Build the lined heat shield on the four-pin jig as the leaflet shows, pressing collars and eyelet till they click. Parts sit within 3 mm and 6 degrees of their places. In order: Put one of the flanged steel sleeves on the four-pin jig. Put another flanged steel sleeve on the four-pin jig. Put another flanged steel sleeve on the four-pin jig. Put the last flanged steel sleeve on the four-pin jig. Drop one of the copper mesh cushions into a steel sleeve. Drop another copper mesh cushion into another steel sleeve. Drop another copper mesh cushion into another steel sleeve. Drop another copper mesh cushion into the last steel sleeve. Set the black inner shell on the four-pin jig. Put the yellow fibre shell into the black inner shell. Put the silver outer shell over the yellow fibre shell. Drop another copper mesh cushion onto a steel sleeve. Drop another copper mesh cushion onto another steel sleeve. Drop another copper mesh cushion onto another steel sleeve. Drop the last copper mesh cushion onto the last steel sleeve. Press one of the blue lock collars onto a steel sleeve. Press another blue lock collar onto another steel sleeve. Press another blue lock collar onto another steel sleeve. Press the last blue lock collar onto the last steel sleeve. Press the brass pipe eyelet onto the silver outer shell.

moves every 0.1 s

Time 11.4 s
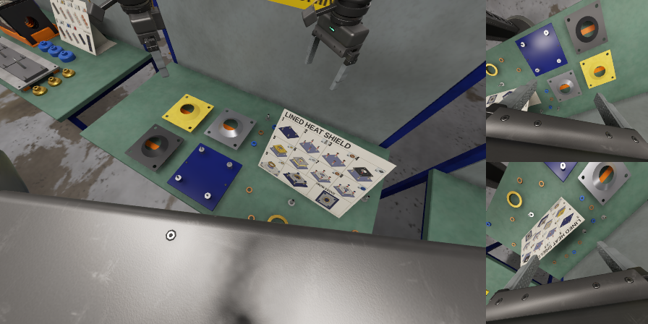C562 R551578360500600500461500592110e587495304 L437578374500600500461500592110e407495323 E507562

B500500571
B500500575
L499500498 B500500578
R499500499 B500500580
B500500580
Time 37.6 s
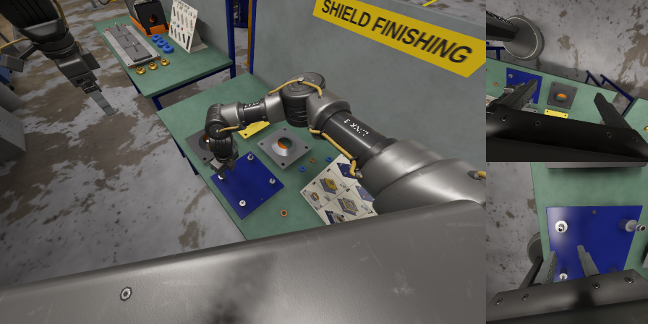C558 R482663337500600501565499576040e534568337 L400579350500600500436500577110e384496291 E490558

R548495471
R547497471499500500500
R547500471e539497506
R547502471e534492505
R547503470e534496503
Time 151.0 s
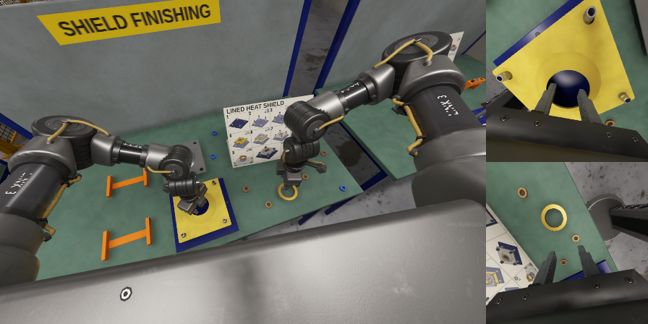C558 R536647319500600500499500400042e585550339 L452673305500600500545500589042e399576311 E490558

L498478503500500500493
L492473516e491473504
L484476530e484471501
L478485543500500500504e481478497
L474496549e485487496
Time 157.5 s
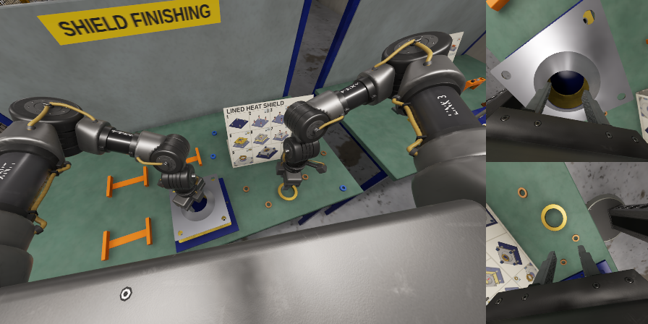C558 R536647319500600500499500400042e585550339 L452663305501600500544500590059e398566313 E490558

L498515499
L499513500
L500511499
L500507500
L500504500
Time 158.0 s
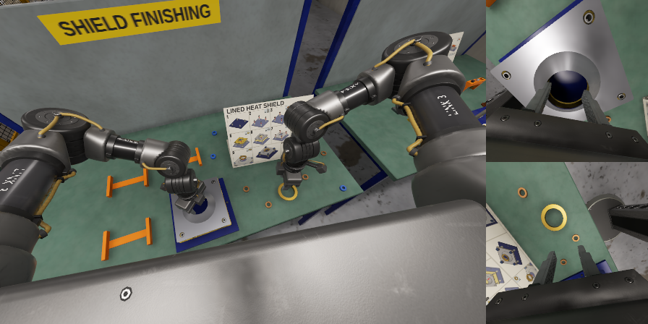C558 R536647319500600500499500400042e585550339 L452669305501600500544500590059e398572312 E490558

L500501500
hold
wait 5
L501500499
L501502499500499501500
L501505499
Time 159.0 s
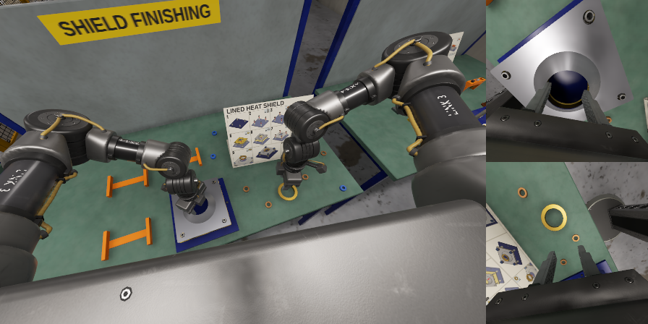C558 R536647319500600500499500400042e585550339 L452670305500600500544500590059e398572312 E490558

L500506500500500500500
L500505500
L500504500
hold
hold
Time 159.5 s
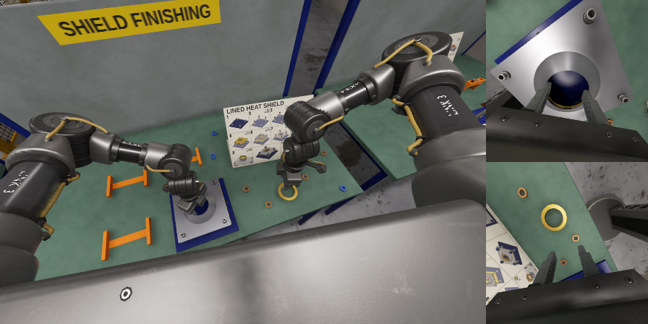C558 R536647319500600500499500400042e585550339 L452672305500600500544500590059e399574312 E490558

hold
L500501500500500500490
L500501500501500500490
L500501500501500500490
L501501502501499499490
hold
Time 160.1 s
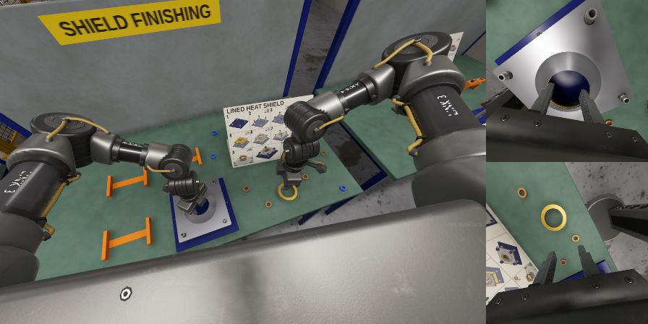C558 R536647319500600500499500400042e585550340 L452672305500600500544500590049e399574312 E490558

hold
hold
hold
hold
L500499500
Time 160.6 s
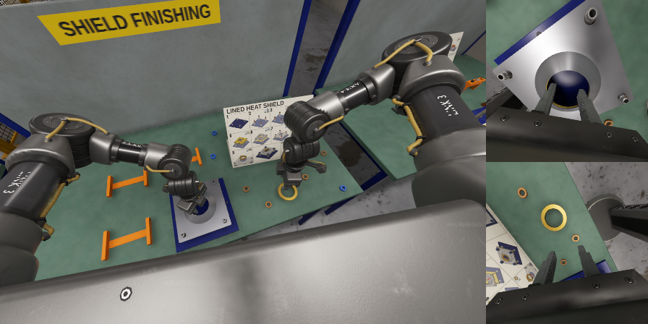C558 R536647319500600500499500400042e585550339 L452672305500600500543500590042e398574312 E490558

L500497500
L500489500
L498480499
L490470498
L481466496e481469499
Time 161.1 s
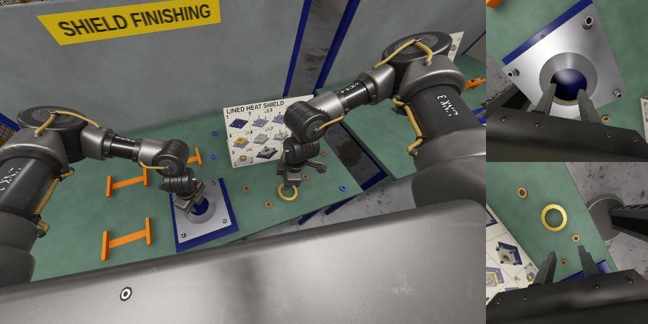C558 R536647319500600500499500400042e585550339 L450665305501600500543500590042e396569312 E490558

L468470493
L457477491
L452482490
L451483490
L453483490
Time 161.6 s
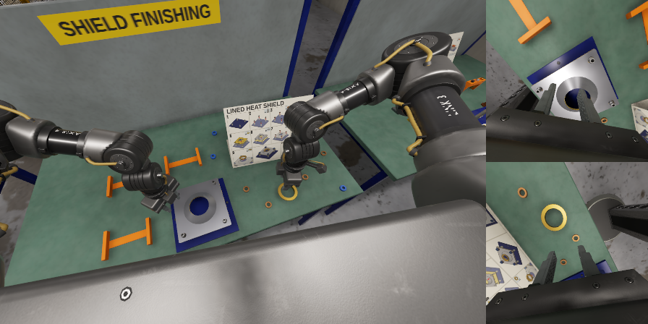C558 R536647319500600500499500400042e586550339 L430653301501600500543500590042e376557303 E490558

L457483490500500501500
L466487492
L476491495e481490480
L487496498e491493490
hold
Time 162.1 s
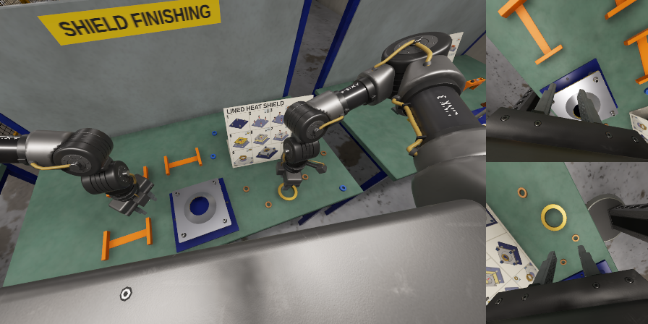C558 R536647319500600500499500400042e586550339 L415647298500600500543500590042e361551290 E490558

L500500500
hold
hold
B500500504
B500500514
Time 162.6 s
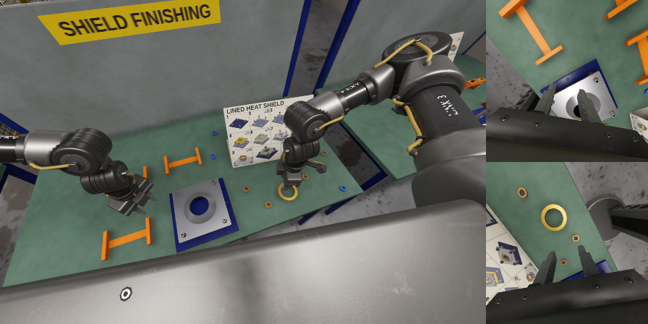C558 R536647319500600500499500400042e585550339 L414647298500600500543500590042e361551290 E490558

B500500529
B500500544
R497499500 L498500499 B500500555
B500500564
L498500498 B500500571
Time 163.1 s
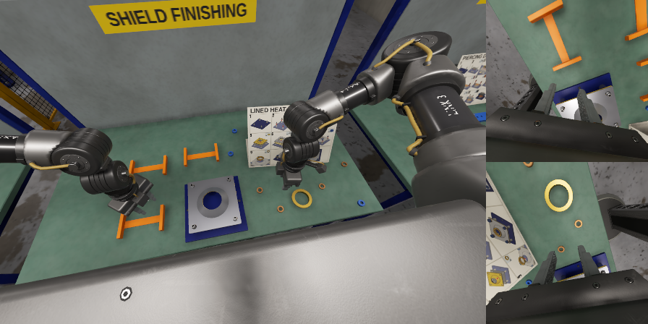C558 R535647319500600500499500400042e585550339 L414647298500600500543500590042e361551290 E490558

B500500573
L500500499 B500500570
B500500566
B500500558
B500500546
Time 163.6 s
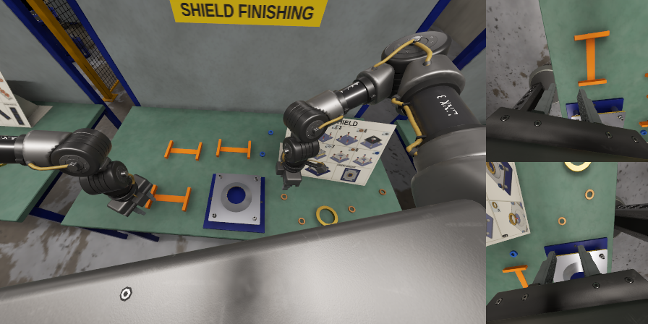C558 R535647319500600500499500400042e585549339 L414647297500600500543500590042e361551290 E490558

B500500533
L502499501 B500500518
R502501500
R503501500
L502500501
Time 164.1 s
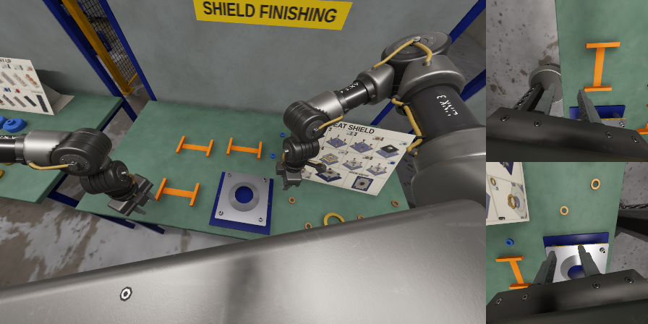C558 R536647319500600500499500400042e585550339 L414647298500600500543500590042e361551290 E490558

hold
hold
L499500499
hold
hold
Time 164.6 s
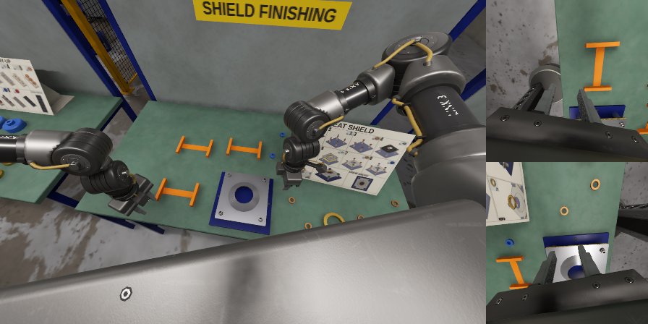C558 R536647319500600500499500400042e586550339 L415647298500600500543500590042e361551290 E490558

hold
R506509499500500500508
R512519498
R521532497
R527539497
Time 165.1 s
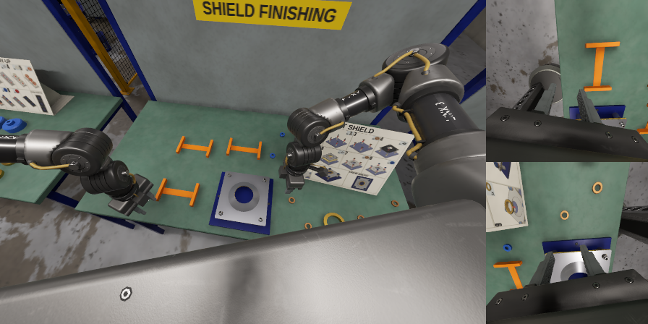C558 R539652318500600500499500400050e590556337 L415647298500600500543500590042e361551290 E490558

R531544497
R529543497e529529483
R523534497
R515522498
R508512499
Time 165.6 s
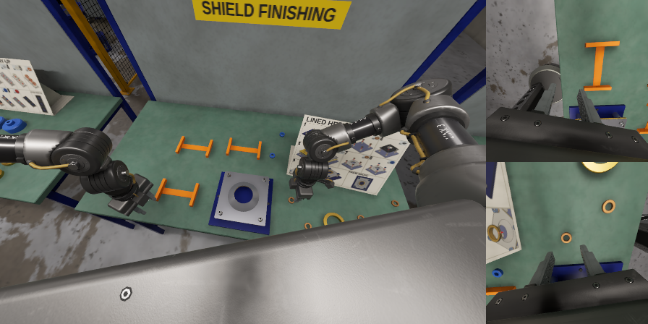C558 R553672317500600500499500400050e602569330 L414647298500600500543500590042e361551290 E490558

R502505499
R500501500
R500500500
hold
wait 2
R500510500
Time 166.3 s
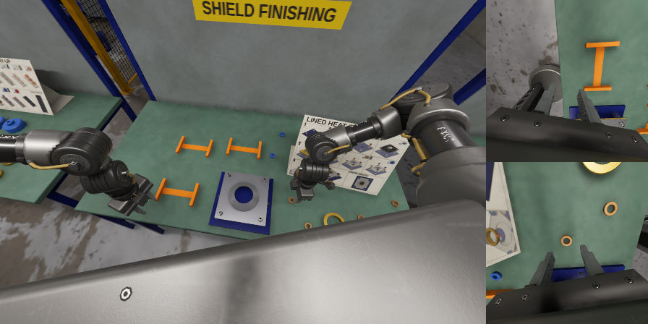C558 R553674316500600500499500400050e603570329 L415647298500600500543500590042e361551290 E490558

R499522501
R499530501
R500531501
R500527500e495517496
R500522500e495513497
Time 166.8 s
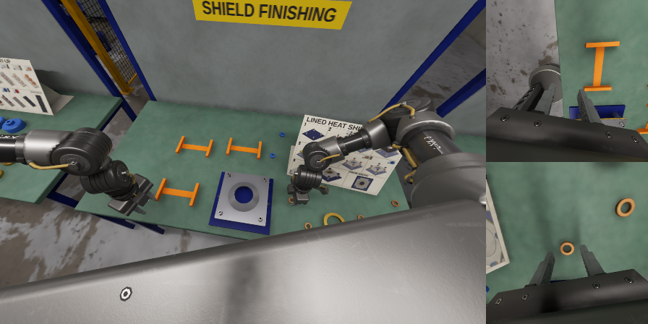C558 R553687317500600500499500400050e601579327 L415647298500600500543500590042e361551290 E490558

R500514500e497508498
R500507499
R500502500
hold
hold
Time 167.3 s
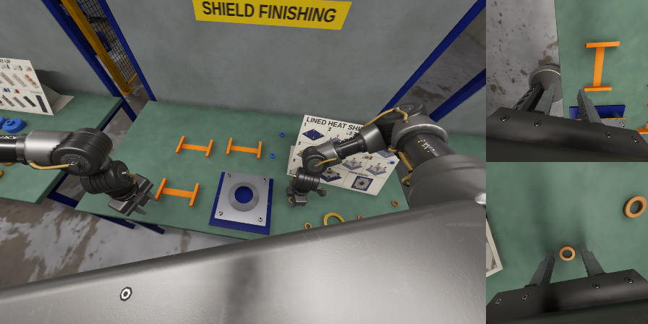C558 R553691317500600500499500400050e601581327 L415647298500600500543500590042e361551290 E490558

R500500500500500500460
R500500500500500500460
R500500500500500500460
R500500500500500500460
R500500500500500500471
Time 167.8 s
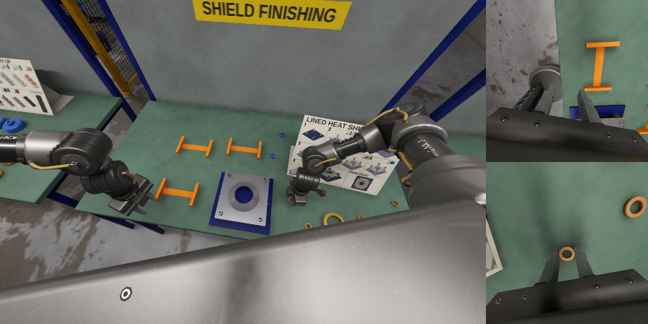C558 R553691317500600500499500400029e601581327 L415647298500600500543500590042e361551290 E490558

hold
R500498500
R500488500
R498476500
R491464503
R482457506e486472516
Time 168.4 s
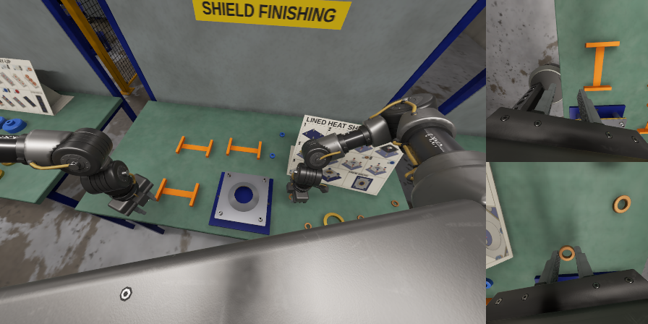C558 R552683317500600500499500400029e601576328 L414647298500600500543500590042e361551290 E490558

R470458511
R460464515
R452471517
R450477517
R448484516e449489514
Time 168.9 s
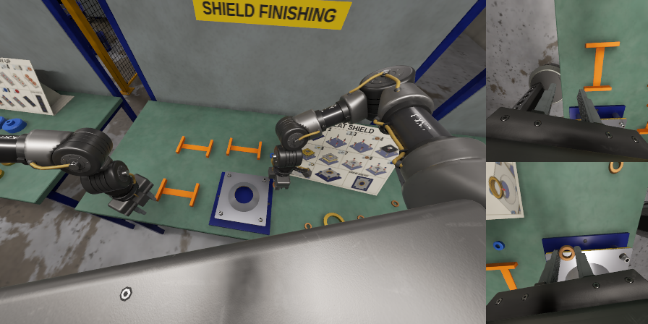C558 R532665325500600500499500400029e583565338 L415647298500600500543500590042e361551290 E490558

R446488517e448490511
R445491517e447494507
R446493517e450495504
R446496517
R446497518
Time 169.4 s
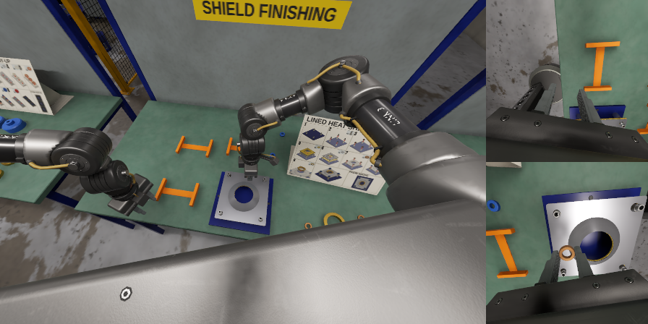C558 R502661335500600499499499400029e557562342 L415646298500600500543500590042e361550290 E490558

R446497518
R449498517
R459498513
R471498509
R485499505
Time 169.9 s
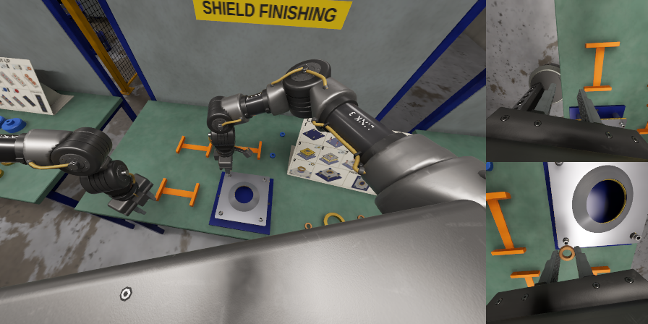C558 R481660342500600500499500400029e536562338 L415647298500600500543500590042e362550290 E490558

R495500502
hold
hold
hold
hold
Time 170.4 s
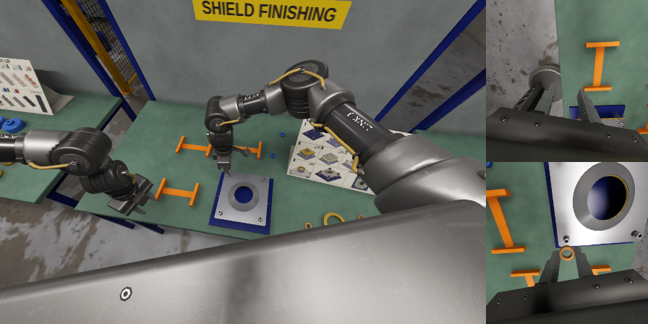C558 R480660342500600500499500400029e534562338 L415646298500600500543500590042e361550290 E490558

hold
R500500500
hold
hold
R502510500
R503520500
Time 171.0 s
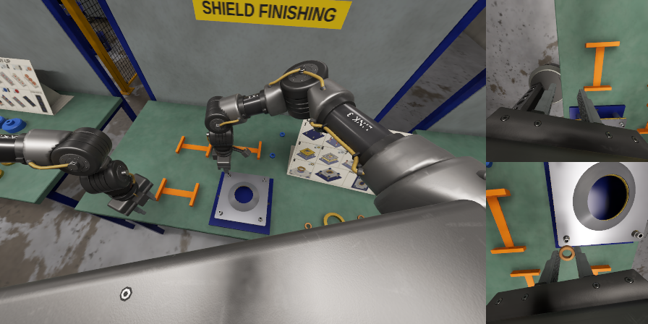C558 R480661342500600500499500400029e534563338 L415646298500600500543500590042e361550290 E490558

R503526500e497515496
R502525500
R501521500
R501515500
R500512500
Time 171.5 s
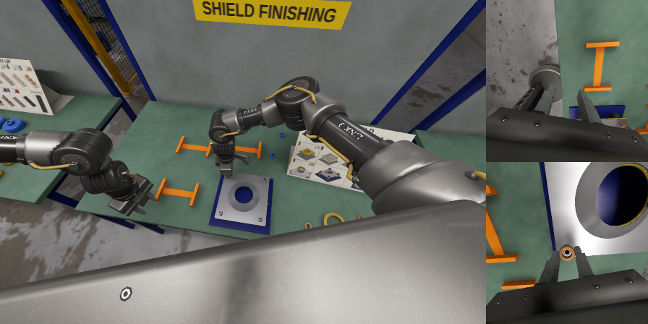C558 R481672342500600500499500400029e532571336 L415647298500600500543500590042e361551290 E490558

R500512500
R500509500
R500505500
hold
hold
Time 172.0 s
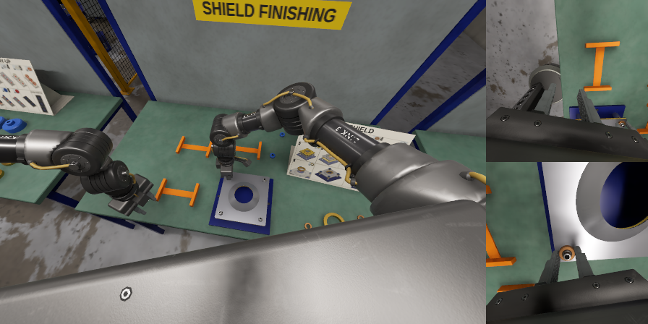C558 R481677342500600500499500400029e532574335 L415647298500600500543500590042e361551290 E490558

hold
R500500500500500500514
R500500500500500500513
hold
hold
R500498500
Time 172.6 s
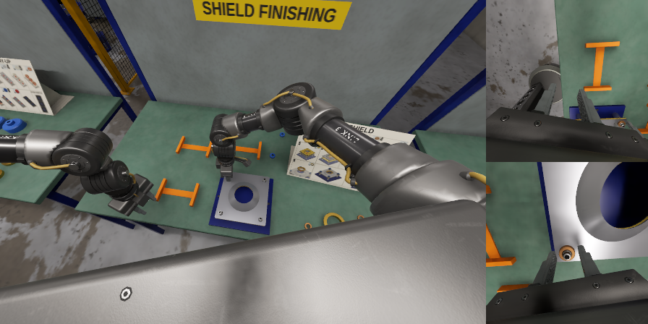C558 R481677342500600500499500400042e532574335 L415647298500600500543500590042e361551290 E490558

R500489500
R502478499500500500509
R508466495
R517462488e523473512
R530471480e532478512
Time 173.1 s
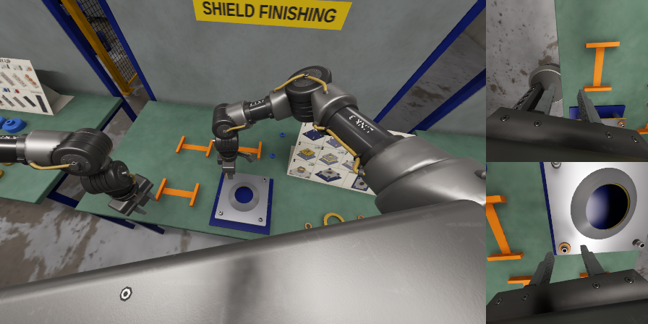C558 R486663339500600500499500400051e538566338 L415647298500600500543500590042e361551290 E490558

R542487474
R548498471
R549503471
R549506471
R549507471e539505500
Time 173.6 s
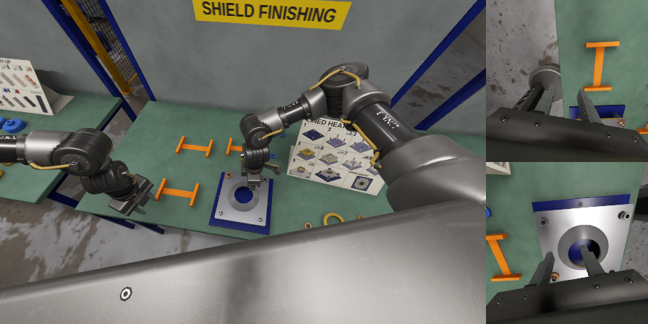C558 R509663324500600500499500400051e558565341 L415647298500600500543500590042e361551290 E490558

R549507471
R548506471
R548507471
R548508471500500500500
R547509470
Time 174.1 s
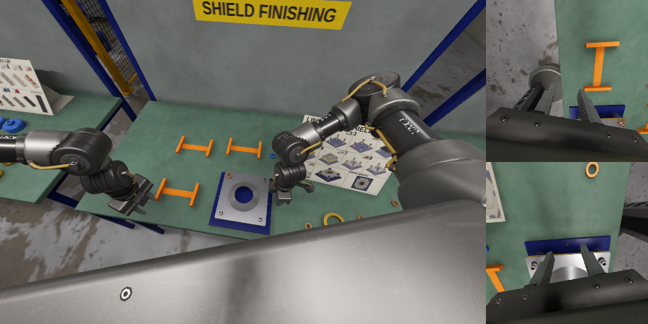C558 R531666311500600500499500400051e579569338 L415647298500600500543500590042e361551290 E490558

R546509470
R546510470
R546511470e545512479
R545511469e549513473
R543511471e555517463
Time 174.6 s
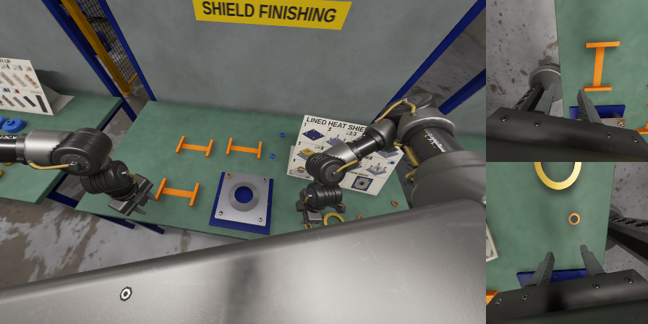C558 R557672294500600500499500400051e602576328 L415647298500600500543500590042e361551290 E490558

R535509477e549514463
R524507484e534508472
R512503491
R504501497
hold
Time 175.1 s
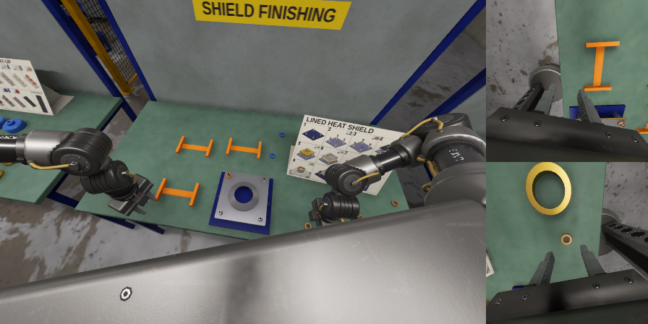C558 R565674288500600500499500400051e617580316 L415647298500600500543500590042e361551290 E490558

hold
hold
hold
hold
hold
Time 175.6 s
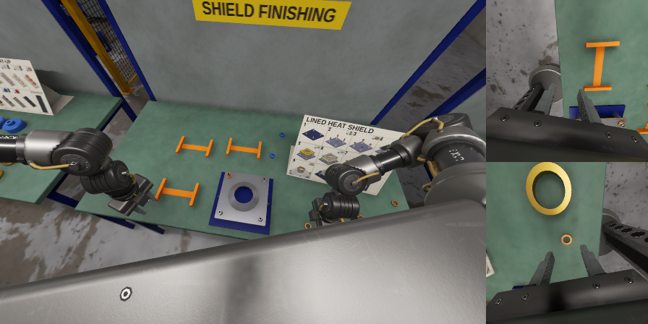C558 R565674288500600500499500400051e617580316 L414647298500600500543500590042e361551290 E490558

hold
hold
R501511500
R501522500
R502530500
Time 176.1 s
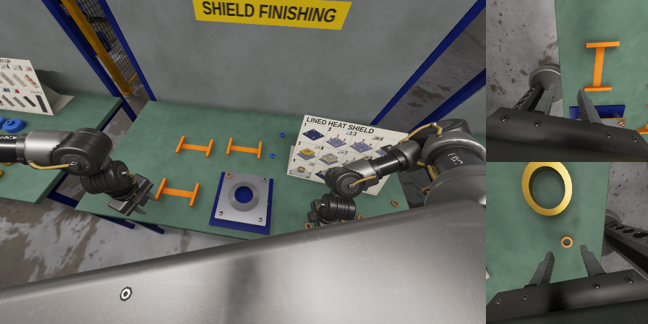C558 R566680288500600500499500400051e618583314 L415647298500600500543500590042e361551290 E490558

R501530500
R501527500
R500522500
R500514500
R500507500
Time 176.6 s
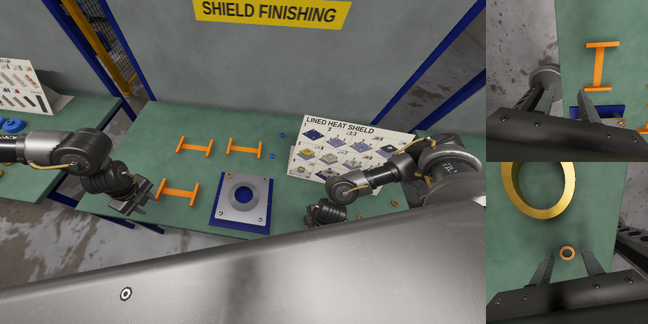C558 R566691288500600500499500400051e619590309 L415647298500600500543500590042e361551290 E490558

hold
hold
hold
R500500500500500500460
R500500500500500500460
R500500500500500500460
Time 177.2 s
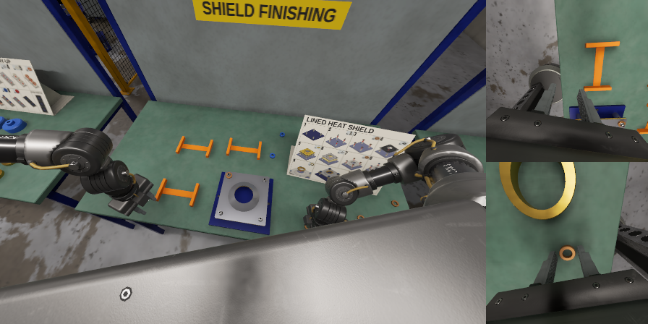C558 R566691288500600500499500400032e619590308 L415647298500600500543500590042e361551290 E490558

R500500499500500500461
hold
hold
R500495500
R500485500
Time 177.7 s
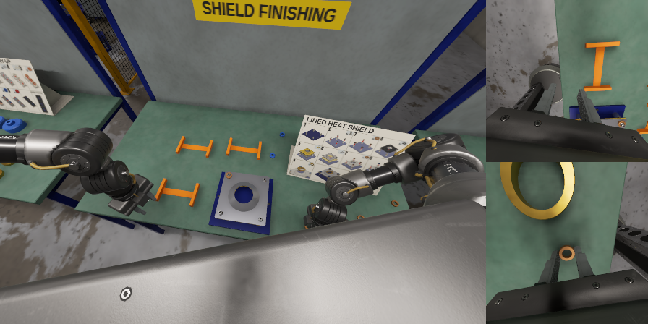C558 R566690288500600500499500400029e620590308 L415647298500600500543500590042e361551290 E490558

R495472500e491486516
R487461500e479484528
R476460502500499499500
R465465503499498499500
R456472505499497499500
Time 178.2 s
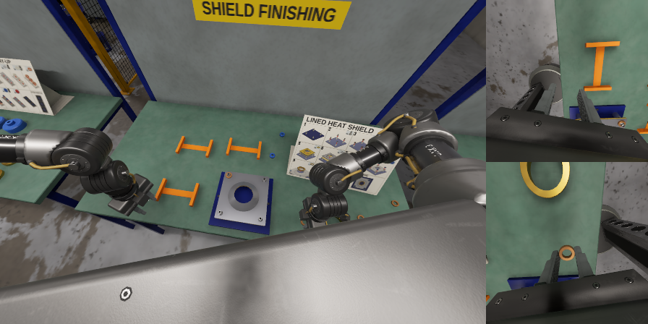C558 R557674289499600500500500400029e606583323 L414647298500600500543500590042e361551290 E490558

R451479505500497499500
R448485505500497499500e409485534
R447488504500497499500e412479526
R447490505500497500500e424479515
R447490505500497500500e437484507
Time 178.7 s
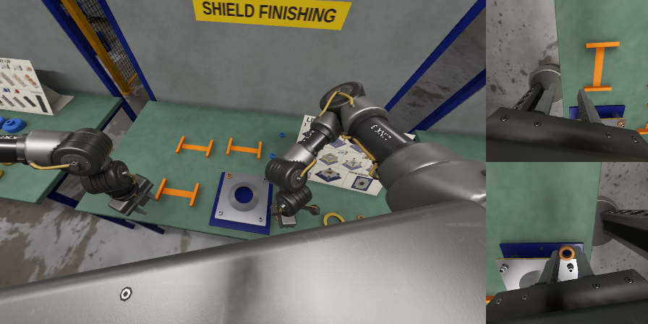C558 R529665292500600500506500400029e564576338 L415647298500600500543500590042e361551290 E490558

R448491505
R448492505500498500500
R447493505500497501500e450478498
R447494506500497501500e452477495
R446494506500497501500e457483492
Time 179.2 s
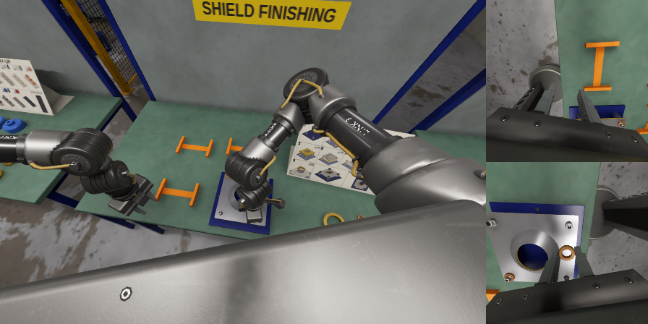C558 R502662295500600500510500401029e537567338 L415647298500600500543500590042e361551290 E490558

R446495506500497500500
R447497506500497500500
R449498506500497501500
R455498505500497501500
R468499504
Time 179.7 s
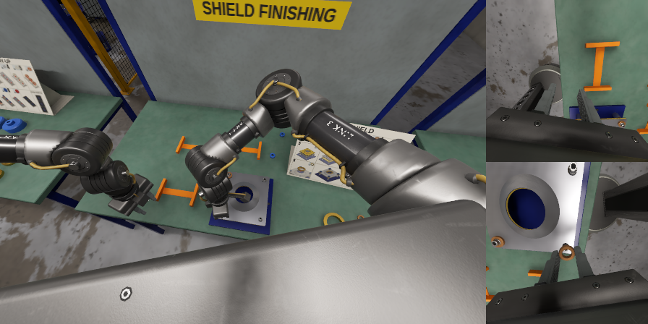C558 R476660298500600500515500401029e520564332 L415647298500600500543500590042e361551290 E490558

R480499503
R491500501
R498500500500499500500
R501500500
hold
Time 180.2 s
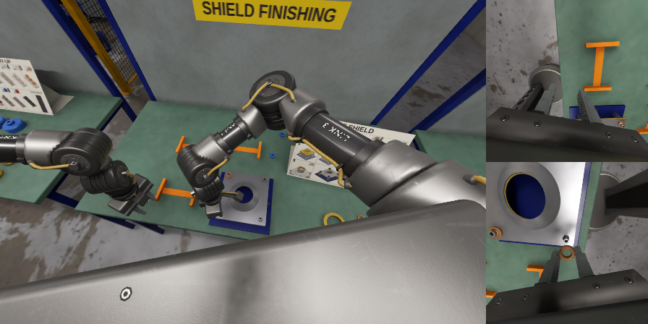C558 R473660298500600500516500401029e516564331 L415647298500600500543500590042e361551290 E490558

hold
hold
hold
hold
R502510500
R502520501
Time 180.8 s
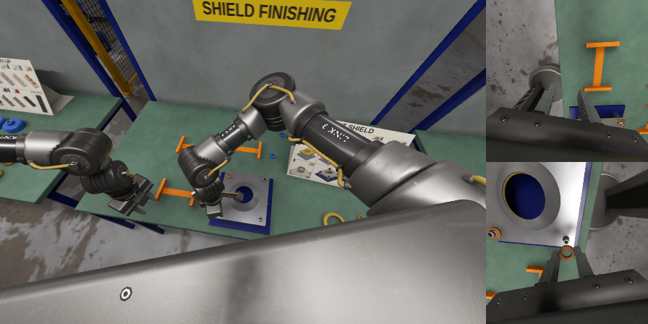C558 R473663298501600500517500401029e516565331 L415647298500600500543500590042e361551290 E490558

R502526501e502517497
R502525501e501516496
R502520500e501516496
R501515500e503516497
R500513500e505517497
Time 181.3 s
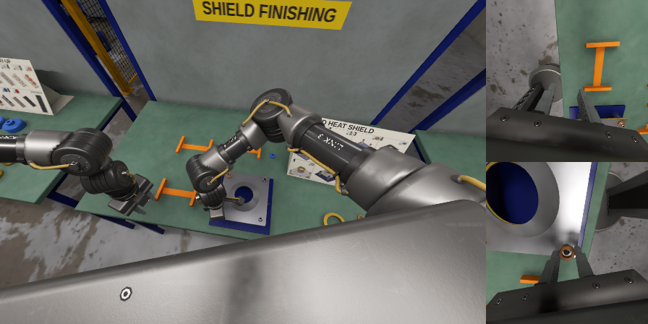C558 R474673299500600500516500401029e517574329 L415647298500600500543500590042e361551290 E490558

R500513500e505516497
R500509500e502511497
hold
hold
R500500499
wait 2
